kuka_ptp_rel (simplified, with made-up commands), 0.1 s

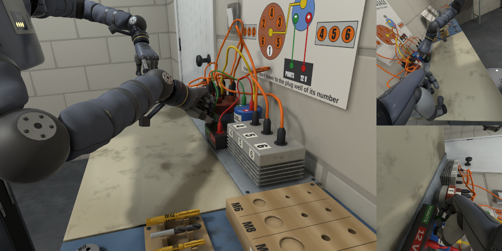R joints 32 34 -58 105 14 -41 -26, 575 -78 59, 74 -17 -65, 23 97 0, 0, tips 17 36 107, 18 57 109, 6 43 67, -10 40 60, -21 40 54. L joints 90 76 -108 116 115 -48 -42, 394 242 142, -16 -6 -98, -34 94 0, 11, tips 17 -29 106, 18 -65 107, 7 -44 74, -10 -40 66, -22 -39 59. Torso joints 786. Base. Camera 372 -721 321, 18 91 -37, 98 -21 -6

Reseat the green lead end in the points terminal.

R: GRIP(0.5)
R: SET_thumb({thumb_x 0.1, thumb_y 2.0, thumb_z -2.0})
R: SET_index({index_x 0.1, index_y -2.0, index_z -1.9})
R: SET_middle({middle_x 0.0, middle_y 0.0, middle_z -1.0})
R: SET_ring({ring_x 0.1, ring_y 0.9, ring_z -1.7})
R: SET_little({little_x -0.3, little_y 0.4, little_z -1.5})
L: GRIP(11.0)
